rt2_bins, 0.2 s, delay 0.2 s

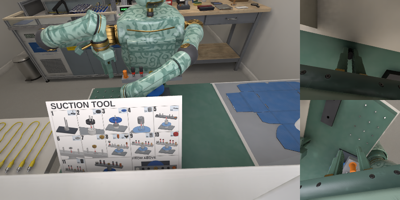R 420 -203 210, 0 -1 -100, -76 -65 0, 31. L 595 -77 27, 0 -1 -100, 1 -100 1, 11. Base. Camera 986 -5 577, -72 -2 -70, 2 100 -5

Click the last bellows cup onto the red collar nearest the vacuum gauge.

0 128 128 128 128 128 128 183 124 130 147 128 127 135 254 128 128 128
